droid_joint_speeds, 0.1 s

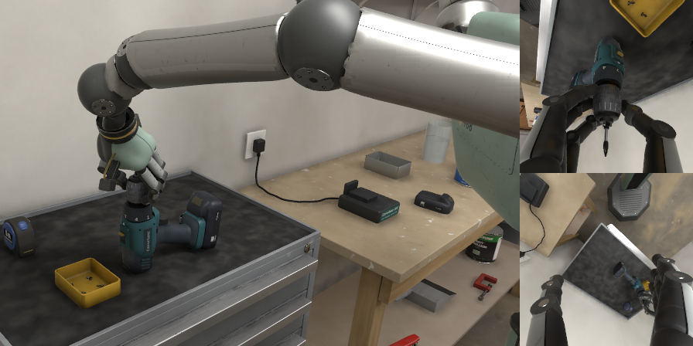R joints -1 137 32 123 -79 53 53, 368 -316 413, 0 0 -100, 0 100 0, 126, tips 0 -75 145, 23 74 147, 0 74 147, -23 74 147. L joints 102 -8 -129 45 -29 55 -19, 659 -144 174, -12 -52 -85, 97 -23 1, 33, tips 0 26 144, 23 -20 146, 0 -24 146, -23 -1 143. Torso joints 880. Camera 501 738 559, -6 -93 -36, -100 3 9

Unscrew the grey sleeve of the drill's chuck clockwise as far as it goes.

[0.00, 0.00, 0.00, 0.00, 0.00, 0.00, 0.00, 0.00, 0.000, 0.000, 0.000, 0.000, 0.000, 0.000, 0.000, 0.000, 0.000, 0.000, 0.000, 0.000, 0.00, -0.01, 0.00, -0.01, 0.00, 0.01, 0.00, 0.86, 0.000, 0.000, 0.000, 0.000, 0.000, 0.000, 0.000, 0.000, 0.000, 0.000, 0.000, 0.000, 0.000]
